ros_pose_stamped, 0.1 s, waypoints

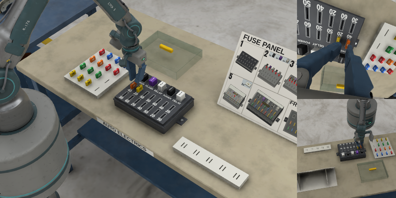R 468 -215 105, 0 4 -100, 18 98 4, 16. Base. Camera -552 -984 1221, 59 41 -70, 50 -86 -8
pose: {position: {x: 0.4682, y: -0.2146, z: 0.1046}, orientation: {x: 0.093, y: 0.996, z: 0.019, w: 0.000}}
gripper: {position: 0.0158}
base: {forward: 0.0000, left: 0.0000, turn_left: 0.000}

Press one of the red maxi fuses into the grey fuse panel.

pose: {position: {x: 0.4900, y: -0.1709, z: 0.1037}, orientation: {x: 0.091, y: 0.996, z: 0.022, w: 0.000}}
gripper: {position: 0.0188}
base: {forward: 0.0008, left: -0.0006, turn_left: 0.000}
